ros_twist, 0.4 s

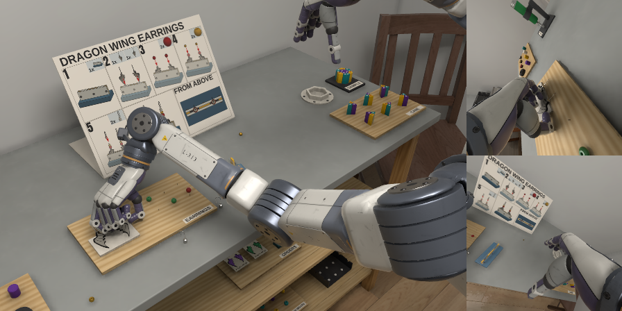R 519 41 341, 0 0 -100, 100 0 0, 96, tips 15 -12 123, 21 106 124, 4 106 125, -13 107 122, -28 104 102. L 551 474 15, -33 -1 -94, 16 -99 -5, 17, tips 17 -24 106, 17 -70 107, 6 -44 74, -10 -40 66, -22 -39 60. Base. Camera -148 599 715, 70 -39 -60, -48 -88 0

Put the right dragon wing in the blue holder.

right_twist: {linear: {x: 0.000, y: 0.000, z: 0.000}, angular: {x: 0.00, y: 0.00, z: 0.00}}
right_gripper: {position: 0.096}
right_thumb: {thumb_x: 0.000, thumb_y: 0.000, thumb_z: 0.000}
right_index: {index_x: 0.000, index_y: 0.000, index_z: 0.000}
right_middle: {middle_x: 0.000, middle_y: 0.000, middle_z: 0.000}
right_ring: {ring_x: 0.000, ring_y: 0.000, ring_z: 0.000}
right_little: {little_x: 0.000, little_y: 0.000, little_z: 0.000}
left_twist: {linear: {x: 0.000, y: 0.000, z: 0.000}, angular: {x: 0.00, y: 0.00, z: 0.00}}
left_gripper: {position: 0.011}
left_thumb: {thumb_x: 0.002, thumb_y: -0.010, thumb_z: -0.002}
left_index: {index_x: 0.004, index_y: 0.016, index_z: 0.000}
left_middle: {middle_x: 0.000, middle_y: 0.000, middle_z: 0.000}
left_ring: {ring_x: 0.000, ring_y: 0.000, ring_z: 0.000}
left_little: {little_x: 0.000, little_y: 0.000, little_z: 0.000}
cmd_vel: {linear: {x: 0.000, y: 0.000}, angular: {z: 0.000}}
